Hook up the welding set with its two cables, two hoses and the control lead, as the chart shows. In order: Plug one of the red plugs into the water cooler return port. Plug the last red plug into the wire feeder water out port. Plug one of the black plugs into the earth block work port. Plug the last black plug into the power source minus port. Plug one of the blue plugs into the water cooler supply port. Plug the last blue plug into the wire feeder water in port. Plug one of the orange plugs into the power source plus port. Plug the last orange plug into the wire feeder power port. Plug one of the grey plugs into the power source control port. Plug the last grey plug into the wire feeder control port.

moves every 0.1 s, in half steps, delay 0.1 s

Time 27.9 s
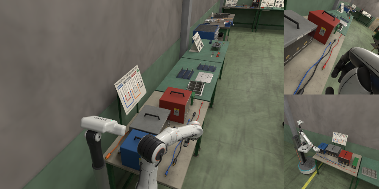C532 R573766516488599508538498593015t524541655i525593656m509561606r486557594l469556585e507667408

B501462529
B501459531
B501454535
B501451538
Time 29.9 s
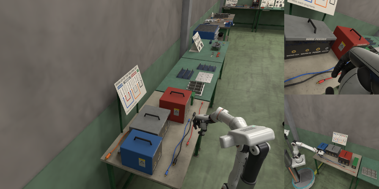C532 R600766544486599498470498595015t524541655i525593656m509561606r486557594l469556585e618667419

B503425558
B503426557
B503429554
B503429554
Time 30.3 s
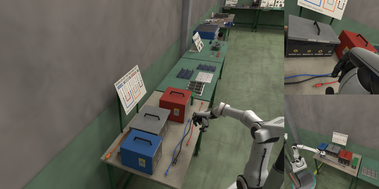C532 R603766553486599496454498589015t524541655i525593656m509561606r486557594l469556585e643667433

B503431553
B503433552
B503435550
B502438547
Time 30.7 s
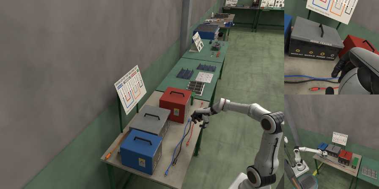C532 R604766562487599493440498580015t524541655i525593656m509561606r486557594l469556585e663667450

B502440546
B502445542
B502447540
B502450538
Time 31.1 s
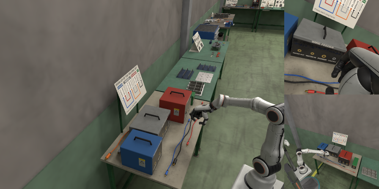C532 R604766570488599492430498571015t524541655i525593656m509561606r486557594l469556585e678667467

B501453536
B501458533
B501462530
B501465526
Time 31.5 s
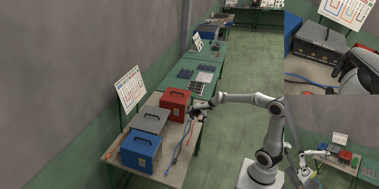C532 R603766576489599490422498563015t524541655i525593656m509561606r486557594l469556585e688667482

B500469523
B500474520
B500479516
B500483513
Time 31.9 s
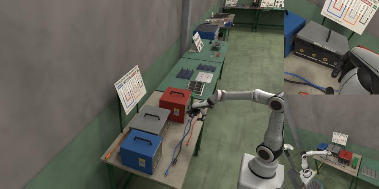C532 R602766580490599490418498557015t524541655i525593656m509561606r486557594l469556585e694667492

B500488510
B500492506
hold
hold
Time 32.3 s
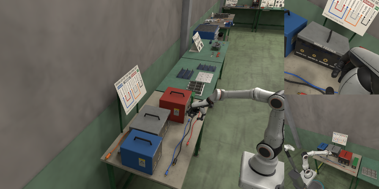C532 R602766582490599489416498555015t524541655i525593656m509561606r486557594l469556585e696667497

hold
hold
hold
R500508500
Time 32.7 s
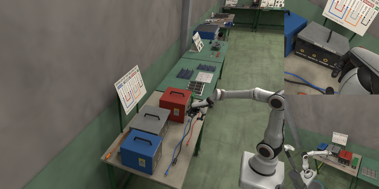C532 R602766582490599489416498555015t524541655i525593656m509561606r486557594l469556585e696667497

R496520498
R495536498
R491552496
R488572497
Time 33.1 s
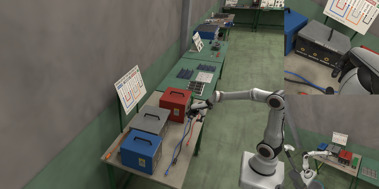C532 R601772582490599489416498554015t524541655i525593656m509561606r486557594l469556585e695667499

R486584496
R485594495
R483602494
R484604497
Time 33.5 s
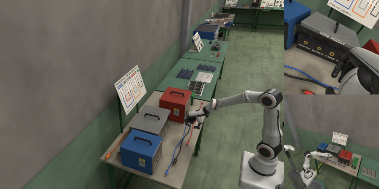C532 R597791581491599489416498554015t524541655i525593656m509561606r486557594l469556585e688669506

R488604497
R495596498
R498582499
R500564500
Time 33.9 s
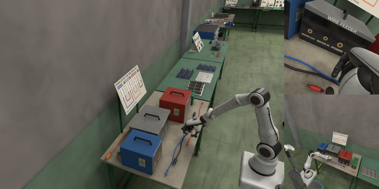C532 R595813580491599488416499554015t524541655i525593656m509561606r486557594l469556585e678675518

R500546500
R500528500
R500514500
R503504499502500501500
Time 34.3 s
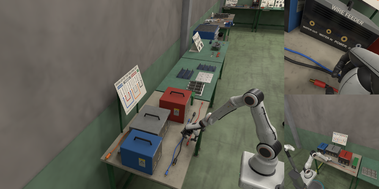C532 R594823580491599489416498554015t524541655i525593656m509561606r486557594l469556585e672679524

R503498499
hold
hold
R501498498
R498498495500496500500
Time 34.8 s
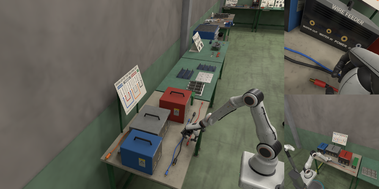C532 R594823580490599490416498554015t524541655i525593656m509561606r486557594l469556585e672679524

R498498490500494500500
R499500488500494500500
R499500488500494500500
R497500488499494502500
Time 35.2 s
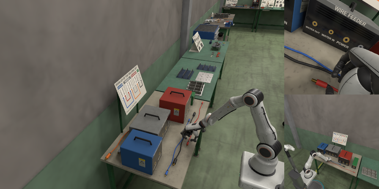C532 R594823579491599489414498551015t524541655i525593656m509561606r486557594l469556585e672679524

R496502489499496502500
R499504493500498500500
R500508496500498500500
R502508496
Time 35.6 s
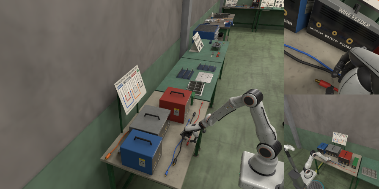C532 R593824577491599489413497549015t524541655i525593656m509561606r486557594l469556585e671680524

R501510498
R503510499
R503510499
R503508499
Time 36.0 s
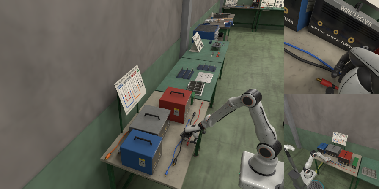C532 R593826576491599489412497548015t524541655i525593656m509561606r486557594l469556585e670681526

R500508500
R500510500
R501510498
R503510499
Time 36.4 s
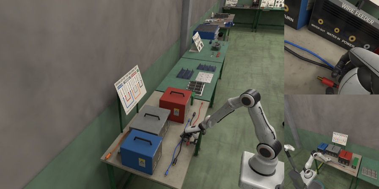C532 R593829576491599489412497548015t524541655i525593656m509561606r486557594l469556585e669682527

R503510499
R500508500
R501508498
R501512498
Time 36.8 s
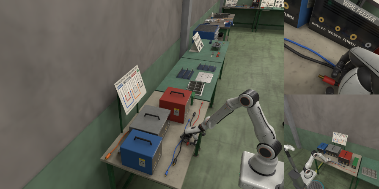C532 R593831576491599489412497548015t524541654i525593656m509561606r486557594l469556585e668683528

R501498498
Rt500499502
hold
hold
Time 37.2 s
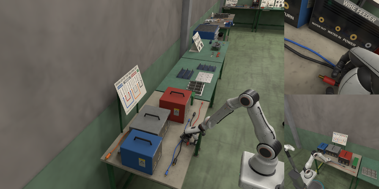C532 R593831576491599489412497548015t524541654i525593656m509561606r486557594l469556585e668683528

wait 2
Rt500504500i500496500
Rt500505500i500495500
Ri500495500
Ri501495500
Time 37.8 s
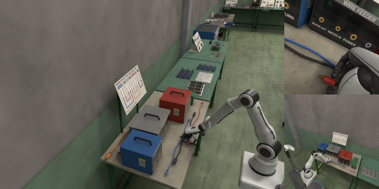C532 R593831576491599489412497548010t524544654i525589656m509561606r486557594l469556585e668683528

Ri501495500
Rt500502500i501495500
Rt500503500i500495500
Rt500503500i500495500
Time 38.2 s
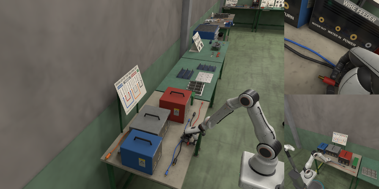C532 R593831576491599489412497548005t524546654i526584657m509561606r486557594l469556585e668683528

Rt500503501i500495500
Rt500501500i500498499m500500499
Rt501509496i502491494m500500496r500500497l501500497
Rt502517492i503484490m500499495r500500496l501501496
Rt502520490i504481488m500500495r500500496
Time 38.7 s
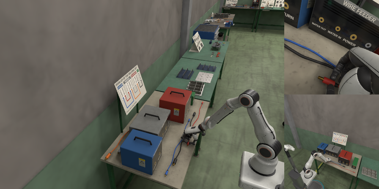C532 R593831576491599489412497548001t525548654i526581656m509562604r486557593l470556584e668683528

Rt502520491i504480489m500500495r500500496l501501496
Rm500500495r500500496
R502492501499500502500m500500496r500500496l501501497
R502484501497500503500m500500496r500501496l500501497
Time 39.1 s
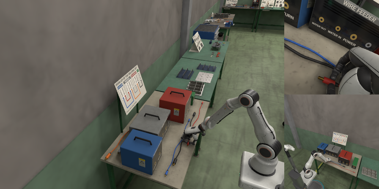C532 R593831576491599489412497548000t524550653i527580656m509561597r486557587l470557579e668683528

R504474502494500504500m500500496r499501496l500501497
R504464502491500505500t503520490m500500496r499501496l500501497
R502458501489500506500
R504460502487500505500m500502498r500502497l500501498
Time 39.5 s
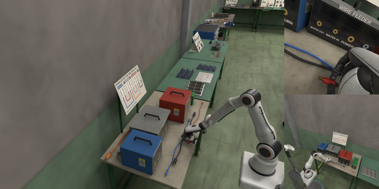C532 R593826576488598485412497548000t524550654i527580656m509561592r486558583l470558575e671681527

R504466502489500506500
R503476499492500503500
Rm500501499r499502499l500500499
hold
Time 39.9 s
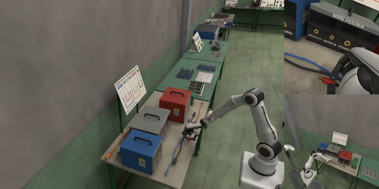C532 R593819576484596477413497549000t524550654i527580656m509563590r486559580l469559573e674680526

hold
hold
R503490499498500504500
R502482501496502505500
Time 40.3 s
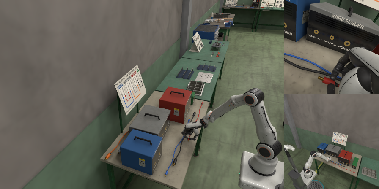C532 R593818576484596477413498549000t524550654i527580656m509564589r485561579l469559572e674680526

R502474501493504506500
R503470499491504509500
R504464500491506511500
R504456502488508512500
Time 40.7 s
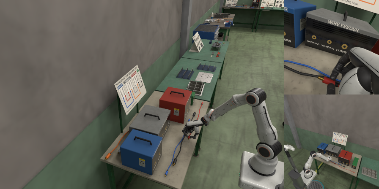C532 R593813576478594473414495551000t524550654i527580656m509564589r485561579l469559572e676678525

R504448502485508515500
R504442502484508517500
R505432504482508516500
R503422503477508516500
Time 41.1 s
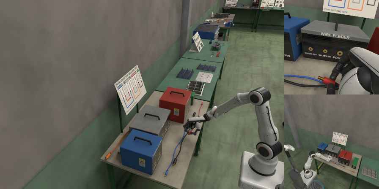C532 R593801577466587465419491558000t524550654i527580656m509564589r485561579l469559572e681676523

R502410505474508515500
R502400505471508511500
R502396505469506510500
R501394507469506510500
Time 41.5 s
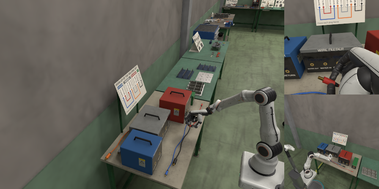C532 R592780577455575452424495564000t524550654i527580656m509564589r485561579l469559572e686673518

R503396508469506510500
R503396508471506511500
R503396508469508510500
R501398507469512510500
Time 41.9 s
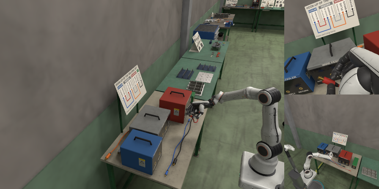C532 R592757578446559440428504569000t524550654i527580656m509564589r485561579l469559572e690671514

R501396507469512510500
R502396505470512508500t504519491
R503398508470512508500
R503398508470512508500
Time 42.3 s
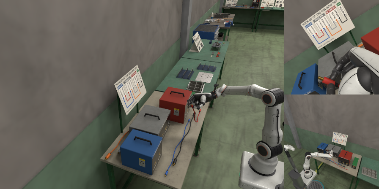C532 R592734580436541435434516574000t525550654i527580656m509564589r485561579l469559572e693669510

R503396508476512509500
R502394505483512508500
R502394505488512508500
R502396505490514507500
